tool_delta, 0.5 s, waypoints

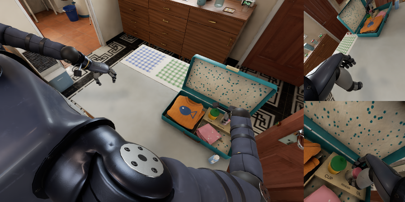R 414 696 366, 0 100 0, 60 0 80, 33, tips 16 24 124, 21 70 125, 4 74 125, -12 66 122, -28 68 110. L -260 562 531, 0 100 0, -95 0 -33, 61, tips 15 -9 125, 21 -85 125, 4 -86 126, -12 -85 122, -27 -88 109. Base. Camera 765, -1 82 58, 100 1 0

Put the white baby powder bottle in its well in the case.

R499499502500500500508t500494500i500505500m500505500r500506500l500506500 L500500500500500501501t500500500i500500500m500500500r500500500l500501500 B500500500
